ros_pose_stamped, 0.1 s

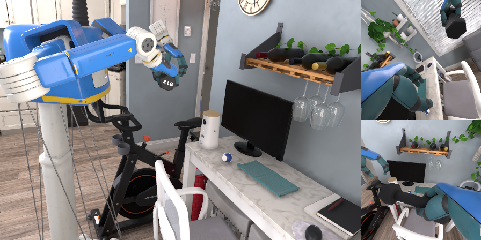R 441 -189 1434, -26 52 -81, 94 34 -9, 0, tips 14 47 122, 20 57 123, 4 63 120. L 451 99 1428, 7 -4 -100, -87 49 -9, 46, tips 15 -16 124, 21 -77 125, 4 -77 125. Base. Camera 595 -1120 1654, -8 93 -35, 99 11 6
right_pose: {position: {x: 0.4406, y: -0.1894, z: 1.4344}, orientation: {x: -0.556, y: -0.773, z: -0.140, w: 0.272}}
right_gripper: {position: 0.0000}
right_thumb: {thumb_x: 0.0139, thumb_y: 0.0475, thumb_z: 0.1216}
right_index: {index_x: 0.0199, index_y: 0.0573, index_z: 0.1227}
right_middle: {middle_x: 0.0038, middle_y: 0.0627, middle_z: 0.1198}
left_pose: {position: {x: 0.4509, y: 0.0989, z: 1.4276}, orientation: {x: -0.502, y: 0.864, z: -0.037, w: 0.022}}
left_gripper: {position: 0.0461}
left_thumb: {thumb_x: 0.0150, thumb_y: -0.0162, thumb_z: 0.1245}
left_index: {index_x: 0.0211, index_y: -0.0774, index_z: 0.1253}
left_middle: {middle_x: 0.0042, middle_y: -0.0772, middle_z: 0.1252}
base: {forward: 0.0000, left: 0.0000, turn_left: 0.000}

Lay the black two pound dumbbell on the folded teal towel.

right_pose: {position: {x: 0.4378, y: -0.1929, z: 1.4374}, orientation: {x: -0.555, y: -0.773, z: -0.143, w: 0.272}}
right_thumb: {thumb_x: 0.0201, thumb_y: 0.0622, thumb_z: 0.1150}
right_index: {index_x: 0.0198, index_y: 0.0418, index_z: 0.1162}
right_middle: {middle_x: 0.0038, middle_y: 0.0625, middle_z: 0.1197}
left_pose: {position: {x: 0.4478, y: 0.0957, z: 1.4290}, orientation: {x: -0.502, y: 0.864, z: -0.037, w: 0.023}}
left_gripper: {position: 0.0463}
left_thumb: {thumb_x: 0.0152, thumb_y: -0.0158, thumb_z: 0.1244}
base: {forward: 0.0125, left: 0.0047, turn_left: 0.053}
